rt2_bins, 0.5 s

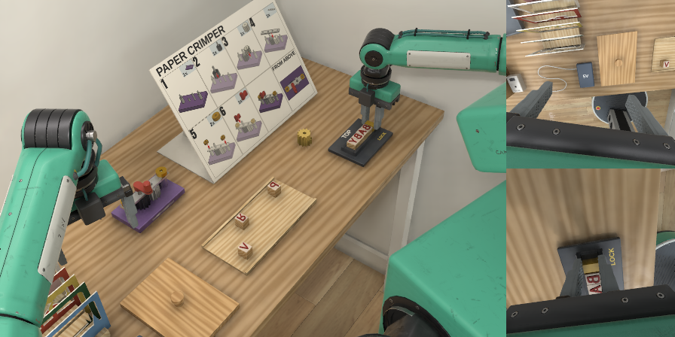R 676 -337 41, 0 0 -100, -96 -29 0, 23. L 519 398 296, 0 0 -100, 0 -100 0, 110. Camera -141 503 1013, 62 -37 -70, -57 -82 -6

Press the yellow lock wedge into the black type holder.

0 127 127 132 128 128 128 220 128 128 128 128 128 128 0
